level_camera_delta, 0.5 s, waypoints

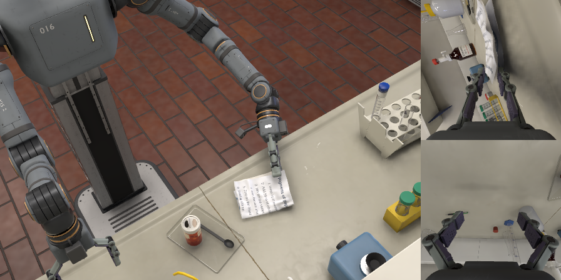R -332 962 418, 14 96 -23, 85 0 53, 106. L 95 1093 762, 9 38 -92, 19 90 38, 26. Camera 2029, -6 78 63, 100 8 0

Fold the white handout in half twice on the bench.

R500500500500500500501 L501505499500500500484
